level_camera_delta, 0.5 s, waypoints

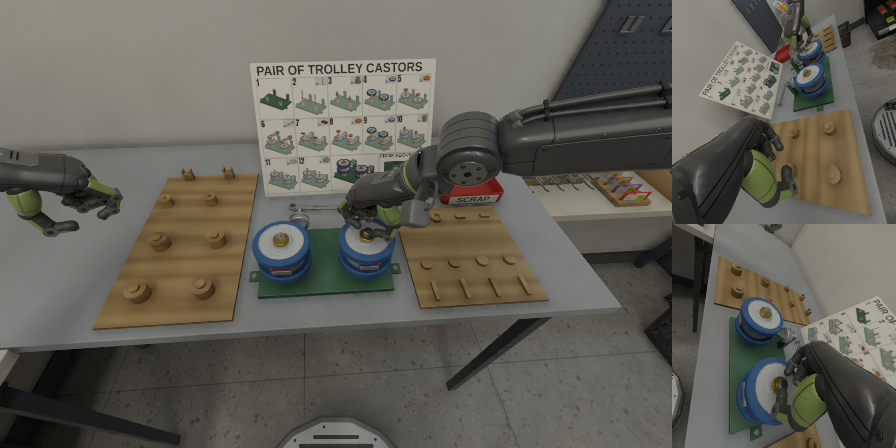R 55 380 320, 1 100 0, -85 0 53, 10, tips 17 29 106, 18 65 108, 7 43 74, -10 41 66, -22 39 60. L -368 323 288, 1 100 1, -83 1 -56, 13, tips 18 -27 106, 17 -67 107, 6 -44 75, -10 -40 66, -22 -39 59. Base. Head 0 48. Camera 489, 0 74 67, 100 0 0

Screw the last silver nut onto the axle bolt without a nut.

R500502499499414500501t500500500i500501500m500500500r500500500l500500500 L501499500500500500501t500500500i500500500m500500500r500500500l500500500 B500500500 E501499
